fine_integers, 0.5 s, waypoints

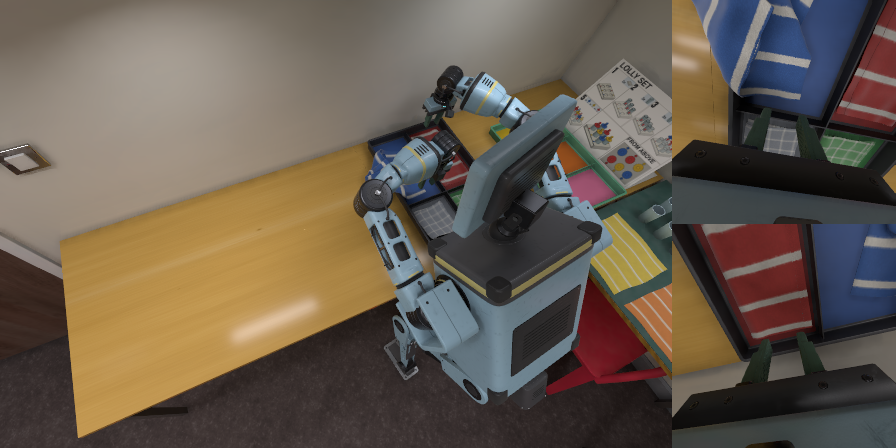R 683 -255 928, 4 0 -100, 12 99 0, 36. L 464 -72 909, 0 0 -100, -10 -99 0, 36. Base. Camera 27 605 1943, 38 -26 -89, -50 -87 4
68347,-25464,92845,1914,30994,-30,3600,46441,-7184,90899,31372,-1645,-2,3608,0,0,0

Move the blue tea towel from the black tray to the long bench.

68391,-25472,92738,1919,31006,-20,3600,46177,-9804,90775,31374,-1507,10,3609,352,2906,-93
